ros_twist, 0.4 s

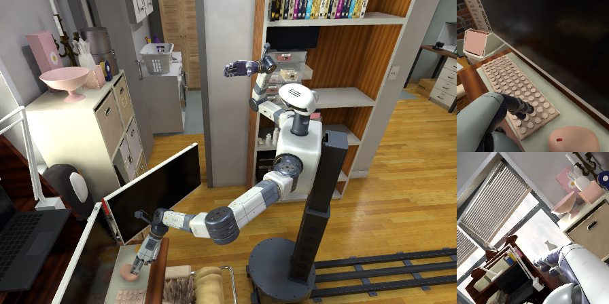R 377 -110 746, 4 100 -8, 99 -3 12, 96, tips 15 -12 123, 21 106 124, 4 106 125, -13 107 122, -28 104 102. L 597 561 126, 42 1 -91, 13 -99 5, 96, tips 15 12 123, 24 -105 124, 6 -106 125, -10 -40 66, -22 -39 59. Base. Camera 48 1023 1118, 26 -77 -58, -95 -31 0

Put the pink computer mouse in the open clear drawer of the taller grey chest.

right_twist: {linear: {x: 0.000, y: 0.000, z: 0.000}, angular: {x: 0.00, y: 0.00, z: 0.00}}
right_gripper: {position: 0.096}
right_thumb: {thumb_x: 0.000, thumb_y: 0.000, thumb_z: 0.000}
right_index: {index_x: 0.000, index_y: 0.000, index_z: 0.000}
right_middle: {middle_x: 0.000, middle_y: 0.000, middle_z: 0.000}
right_ring: {ring_x: 0.000, ring_y: 0.000, ring_z: 0.000}
right_little: {little_x: 0.000, little_y: 0.000, little_z: 0.000}
left_twist: {linear: {x: 0.058, y: 0.029, z: -0.071}, angular: {x: 0.00, y: 0.00, z: -0.02}}
left_gripper: {position: 0.091}
left_thumb: {thumb_x: 0.000, thumb_y: -0.013, thumb_z: 0.003}
left_index: {index_x: 0.000, index_y: 0.014, index_z: 0.003}
left_middle: {middle_x: 0.001, middle_y: 0.013, middle_z: 0.000}
left_ring: {ring_x: 0.000, ring_y: -0.002, ring_z: 0.000}
left_little: {little_x: 0.002, little_y: 0.000, little_z: -0.002}
cmd_vel: {linear: {x: 0.000, y: 0.000}, angular: {z: 0.000}}
